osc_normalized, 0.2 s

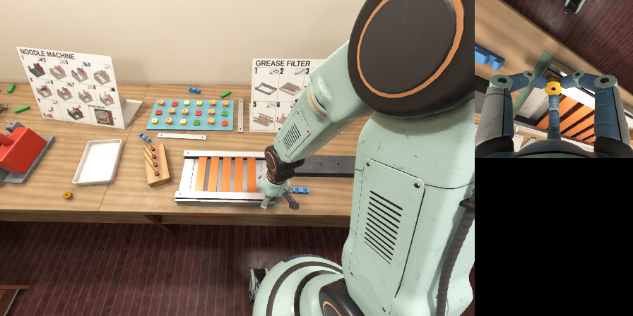R 298 98 45, 0 0 -100, -3 100 0, 20, tips 0 -19 131, 16 9 131, -15 9 131. Base. Head 0 57. Camera 38 210 696, 54 0 -84, 0 -100 0

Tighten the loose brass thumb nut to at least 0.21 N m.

[0.000, 0.000, 0.000, 0.000, -0.001, -0.664, 0.92, 0.000, -0.001, 0.007, 0.005, 0.006, 0.006, -0.002, -0.002, 0.006, 0.000, 0.000, 0.000, 0.000, 0.000]
